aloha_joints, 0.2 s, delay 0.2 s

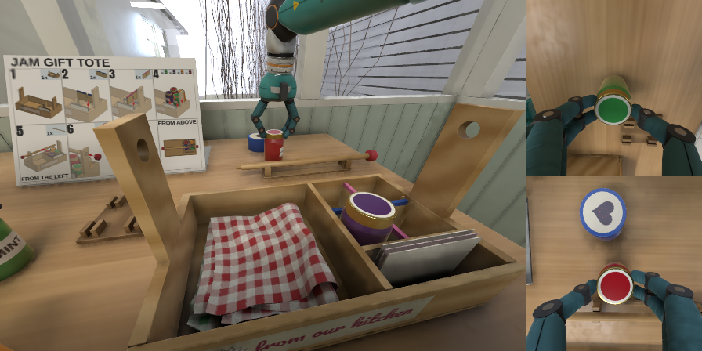R joints 93 27 -78 39 -92 75 -63, 665 -127 89, 19 1 -98, 8 -100 0, 43, tips 0 -30 145, 12 30 147, -12 30 146. L joints 72 83 -69 114 -85 75 46, 400 301 88, 0 -10 -99, 100 0 0, 43, tips 0 30 145, 12 -31 147, -12 -29 146. Torso joints 485. Base. Head -10 30. Camera 197 -16 227, 85 -15 -50, -17 -99 0
[1.250, 1.448, -1.208, 1.989, -1.475, 1.308, 0.809, 0.34, 0.000, 0.030, 0.145, 0.012, -0.031, 0.147, -0.012, -0.029, 0.146, 1.616, 0.467, -1.365, 0.677, -1.603, 1.307, -1.108, 0.34, 0.000, -0.030, 0.145, 0.012, 0.030, 0.147, -0.012, 0.030, 0.146, 0.485, 0.000, 0.000, 0.000, -0.173, 0.522]

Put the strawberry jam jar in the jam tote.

[1.249, 1.449, -1.208, 1.991, -1.475, 1.307, 0.809, 0.22, 0.000, 0.008, 0.139, 0.012, -0.013, 0.142, -0.012, -0.012, 0.142, 1.634, 0.479, -1.361, 0.690, -1.597, 1.328, -1.104, 0.22, 0.000, -0.009, 0.138, 0.012, 0.011, 0.142, -0.012, 0.012, 0.142, 0.486, 0.000, 0.000, 0.000, -0.175, 0.522]
